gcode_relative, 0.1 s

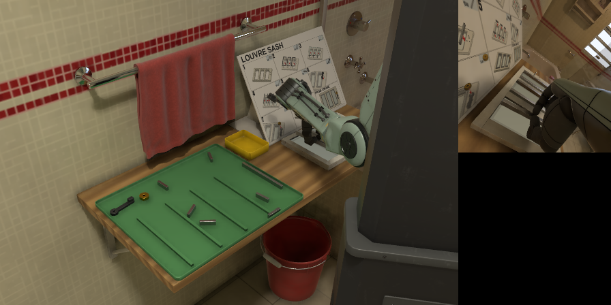R 602 163 37, 7 -7 -99, 71 -69 10, 0, tips 22 45 128, 25 67 131, 8 54 76, -14 52 68. Base. Camera -695 205 832, 82 15 -55, 18 -98 0

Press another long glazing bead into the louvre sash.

G91 G1 X6.6 Y-5.9 Z-1.3 A-0.4 B-0.5 C-0.5 S0.0
